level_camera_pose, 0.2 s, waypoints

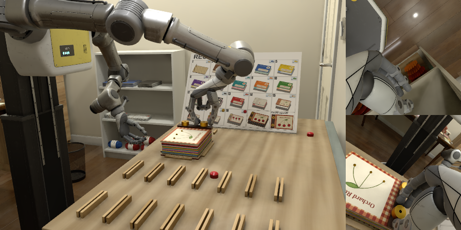R 90 275 974, 0 100 -1, -90 0 44, 28, tips 15 29 134, 26 73 135, 7 73 135, -11 43 71. L -150 446 1364, 87 34 -34, 32 -94 -12, 14, tips 16 -36 134, 25 -66 136, 6 -66 135, -11 -67 131. Base. Camera 1198, -1 25 97, 100 4 0
R522569493500600499410500544028t500500500i500500500m500500500r500500500 L462611591587534466532406488014t500500500i500500500m500500500r500500500 B500500500

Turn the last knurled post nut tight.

R522569493500600499410500544025t500502500i500497500m500497500r499500499 L463612591588534466532406488015t499501500m500501500 B499500500
